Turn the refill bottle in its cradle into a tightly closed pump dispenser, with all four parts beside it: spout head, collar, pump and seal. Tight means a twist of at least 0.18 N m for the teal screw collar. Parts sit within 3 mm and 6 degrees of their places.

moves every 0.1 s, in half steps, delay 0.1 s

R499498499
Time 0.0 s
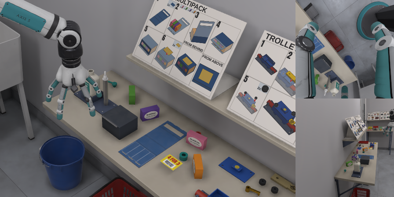C536 R448716533500600500426501567158t500410647i585472647m553573647r447573647l415472647e358608516

B502499500
B508496500
B517491500
B525487500
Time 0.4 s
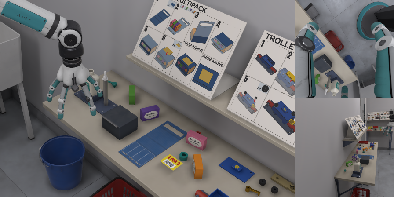C536 R449715534501600500426501567158t500410647i585472647m553573647r447573647l415472647e359608516

B532484500
B538481500
B543478500
B547476500
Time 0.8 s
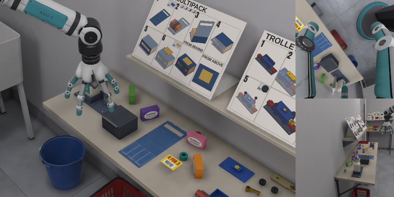C536 R465715540501600500426501567158t500410647i585472647m553573647r447573647l415472647e373608522

B549474501
B550474501
B550474500
B549475500
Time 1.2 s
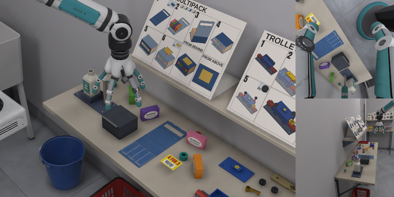C536 R488716549500600500426501567158t500410647i585472647m553573647r447573647l415472647e395608530

B546476500
B542479500
B536482500
B529485500
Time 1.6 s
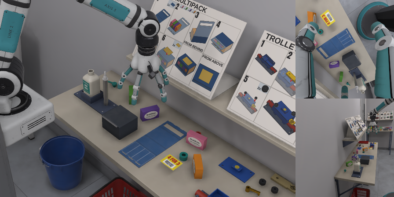C536 R509716557500600500426500567158t500410647i585472647m553573647r447573647l415472647e417608538

B522488500
B514493500
B506497500
hold
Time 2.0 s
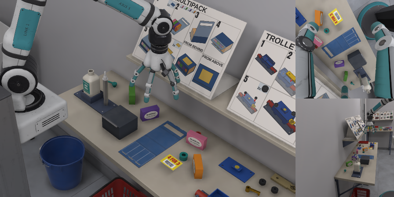C536 R518716560500600500426500567158t500410647i585472647m553573647r447573647l415472647e427607542

hold
hold
hold
hold
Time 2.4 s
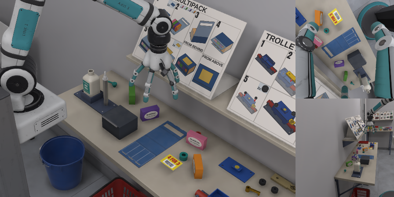C536 R518715560501600500426501567158t500410647i585472647m553573647r447573647l415472647e428608542

hold
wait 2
R499504499
R499514499e500514500
R499524499e499528499
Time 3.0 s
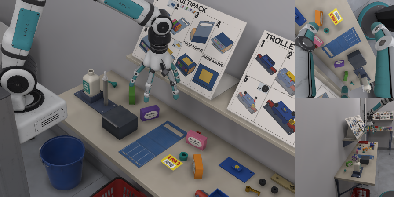C536 R518716560501600500426501567158t500410647i585472647m553573647r447573647l415472647e428608542

R499534499e497538500
R499542499e500542500
R499550499e504544502
R499548499e503542500
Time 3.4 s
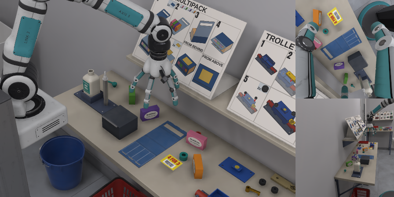C536 R518724560501600500426501567158t500410647i585472647m553573647r447573647l415472647e428615542

R499542499e500540500
R499540499e500540500
R499540499e500540500
R499538499e499540499
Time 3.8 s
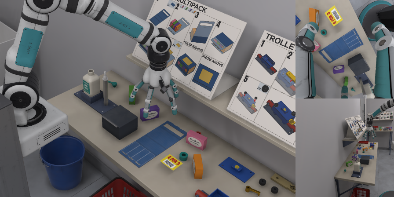C536 R518734560501600500426501567158t500410647i585472647m553573647r447573647l415472647e429624542

R497538500e499540499
R497536500e497540500
R499538499e500540500
R499540499e500540500
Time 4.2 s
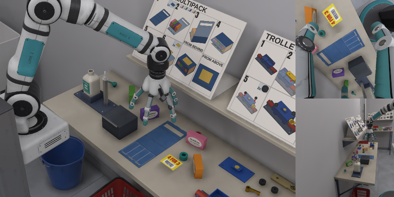C536 R518743560500600500426501567158t500410647i585472647m553573647r447573647l415472647e429633542

R499540499e500540500
R499538499e500540500
R499536499e500540500
R499538499e500540500
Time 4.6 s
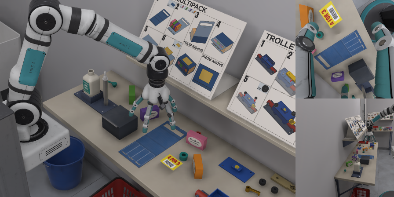C536 R518752560500600500426501567158t500410647i585472647m553573647r447573647l415472647e429642542

R499540499e500540500
R499538499e500540500
R499536499e497540500
R499530499e496540498
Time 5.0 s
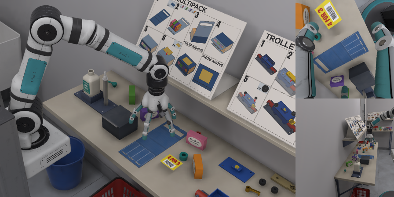C536 R518761560500600500426501567158t500410647i585472647m553573647r447573647l415472647e429651542

R499520499e494534500
R499510499
R499502499
hold
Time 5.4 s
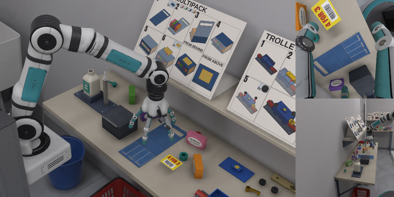C536 R518765560500600500426501567158t500410647i585472647m553573647r447573647l415472647e428658542

hold
hold
R499504501499504496500t500502500i498501500m499498500r501498500l502501500
R500510503498506491500t500505500i495502500m497496500r503496500l505502500
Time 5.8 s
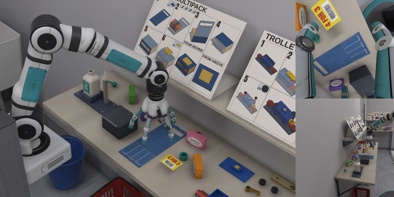C536 R518766560501600500426501568158t500410647i585472647m553573647r447573647l415472647e428657542

R500514506494510487500t500508500i492503500m495493500r505493500l508503500
R501518507492514483500t500510500i491503500m494492500r506492500l509503500
R500520508492516483500t500509500i490503500m494492500r506492500l510503500
R500522508492514483500t500507500i490503500m494492500r506492500l510503500
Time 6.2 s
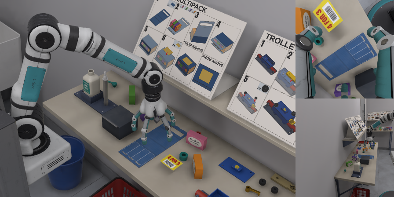C536 R519769561511599494433512573142t500421647i575476647m546564647r454564647l425476647e426657543

R502522509492514483500t500506500i490503500m494492500r506492500l510503500
R502522509494516481500t500506500i490503500m494491500r506491500l510503500
R501522507492516480500t500506500i490503500m494491500r506491500l510503500
R501522507491516481500t500507500i490503500m493491500r506491500l510503500
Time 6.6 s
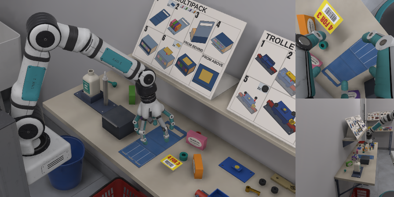C536 R519774563523596487445524580119t500429647i563480647m539553647r461553647l437480647e425657544

R502520509492514483500t500508500i489504500m493491500r507491500l511504500
R502520509492514483500t500508500i489504500m493491500r507491500l511504500
R500520508492516483500t500509500i489504500m493491500r507491500l511504500
R498522510492516483500t500509500i489503500m493491500r507491500l511503500
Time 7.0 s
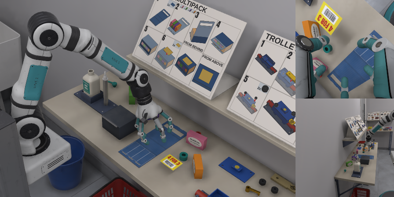C536 R520779565534591477458536583095t500439647i550484647m531543647r469543647l450484647e426657547

R501522510492516480500t500509500i489503500m493491500r507491500l511503500
R502522509492516480500t500509500i489503500m493491500r507491500l511503500
R502520509492514483500t500510500i489504500m493490500r507490500l511504500
R503520506492514483500t500510500i489504500m493490500r507490500l511504500
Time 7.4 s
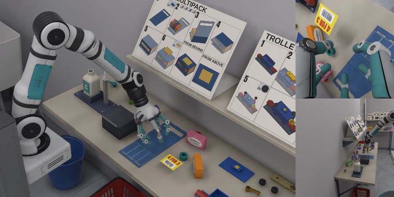C536 R521783567543584467474546585069t500451647i537488647m523532647r477532647l463488647e430659552

R504522507494516481500t500511499i494502499m497495499r504495499l506502499
R502522509494516481500t500511499i495501499m497496499r503496499l505502499
R501518507494512484500t500511500
R501512504496508490500t500502499i495502498m497496498r503496498l505502498
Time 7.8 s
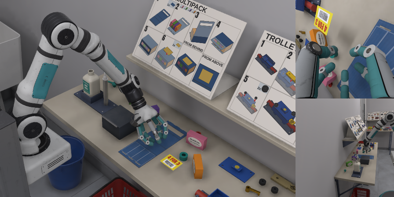C536 R522788569549576458490553584048t500465646i529490646m518524646r482524646l472491646e435662558

R500504500497504494500t500507497i486505494m491488494r509488494l514504494
Rt500502501i501500501m500500501r500500501l499500501
Rt500503500i499500500m499499500r501499500l501500500
Rt500508497i492503496m495493496r505493496l508502496
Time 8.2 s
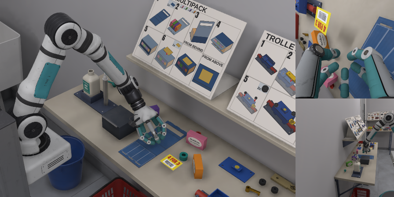C536 R522789569551574455494555583035t500470646i522493645m513519645r487519645l478493645e437664561

Rt500501501i504499502m503504502r497504502l496498502
Rt500498502i507498503l493498503
R499500496
hold
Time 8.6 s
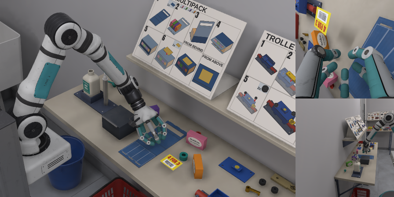C536 R522789569551574455494555583038t500472647i525492646m515522646r485522646l475492646e437664561

R499498496m501501500r499501500
hold
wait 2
Rm497495501
Rm493490495
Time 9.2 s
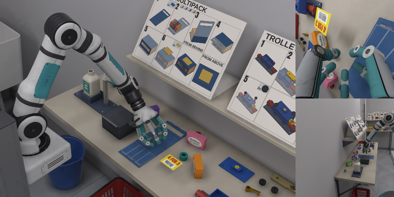C536 R522789569551574455494555583042t500471647i527491647m517523647r483523647l473491647e437664561

Rm493490495
Rm493490494
Rm493491493
Rm493491493
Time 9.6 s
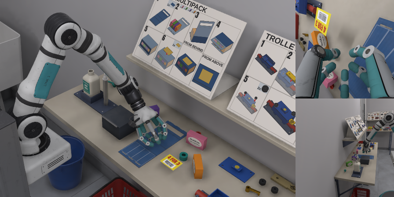C536 R522789569551574455494555583032t500471647i527491647m509511641r483523647l473491647e437664561

Rm493491493
Rm494491492
Rm494492492
Rm494492491
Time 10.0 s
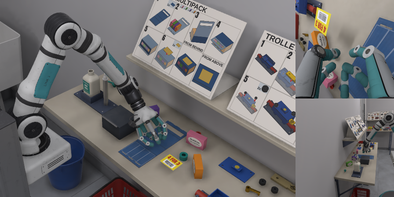C536 R522789569551574455494555583023t500471647i527491647m500500632r483523647l473491647e437664561

Rm495493491
Rm495493490
Rm495493490
R499498499m496494490
